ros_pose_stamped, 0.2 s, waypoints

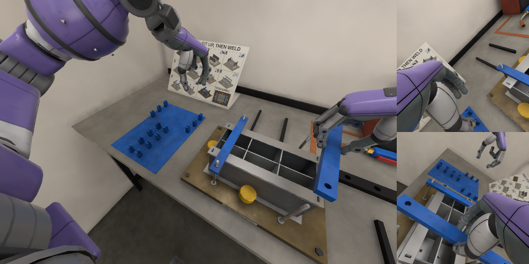R 462 -103 222, 0 -1 -100, 14 99 0, 20, tips 14 29 125, 24 64 125, 6 64 125, -10 43 56. L 491 248 252, 0 0 -100, -96 30 0, 43, tips 15 -17 124, 23 -76 125, 7 -76 125, -10 -40 66. Base. Camera 172 42 435, 60 36 -71, 52 -85 0
right_pose: {position: {x: 0.4621, y: -0.1028, z: 0.2223}, orientation: {x: 0.072, y: 0.997, z: -0.002, w: 0.003}}
right_gripper: {position: 0.0195}
right_thumb: {thumb_x: 0.0144, thumb_y: 0.0294, thumb_z: 0.1248}
right_index: {index_x: 0.0236, index_y: 0.0638, index_z: 0.1253}
right_middle: {middle_x: 0.0060, middle_y: 0.0640, middle_z: 0.1253}
right_ring: {ring_x: -0.0100, ring_y: 0.0428, ring_z: 0.0559}
left_pose: {position: {x: 0.4909, y: 0.2484, z: 0.2523}, orientation: {x: 0.593, y: -0.805, z: -0.001, w: 0.001}}
left_gripper: {position: 0.0435}
left_thumb: {thumb_x: 0.0147, thumb_y: -0.0174, thumb_z: 0.1240}
left_index: {index_x: 0.0234, index_y: -0.0762, index_z: 0.1255}
left_middle: {middle_x: 0.0068, middle_y: -0.0756, middle_z: 0.1249}
left_ring: {ring_x: -0.0098, ring_y: -0.0403, ring_z: 0.0659}
base: {forward: 0.0000, left: 0.0000, turn_left: 0.000}

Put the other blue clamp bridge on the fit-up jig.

right_pose: {position: {x: 0.4590, y: -0.0978, z: 0.1837}, orientation: {x: 0.004, y: 1.000, z: -0.003, w: 0.001}}
right_gripper: {position: 0.0049}
right_thumb: {thumb_x: 0.0175, thumb_y: 0.0523, thumb_z: 0.1174}
right_index: {index_x: 0.0222, index_y: 0.0537, index_z: 0.1225}
right_middle: {middle_x: 0.0056, middle_y: 0.0533, middle_z: 0.1205}
right_ring: {ring_x: -0.0100, ring_y: 0.0424, ring_z: 0.0562}
left_pose: {position: {x: 0.4908, y: 0.2483, z: 0.2523}, orientation: {x: 0.593, y: -0.805, z: -0.001, w: 0.002}}
left_gripper: {position: 0.0432}
left_thumb: {thumb_x: 0.0148, thumb_y: -0.0173, thumb_z: 0.1240}
left_index: {index_x: 0.0236, index_y: -0.0756, index_z: 0.1247}
left_middle: {middle_x: 0.0068, middle_y: -0.0754, middle_z: 0.1249}
left_ring: {ring_x: -0.0098, ring_y: -0.0401, ring_z: 0.0657}
base: {forward: 0.0001, left: -0.0001, turn_left: 0.000}
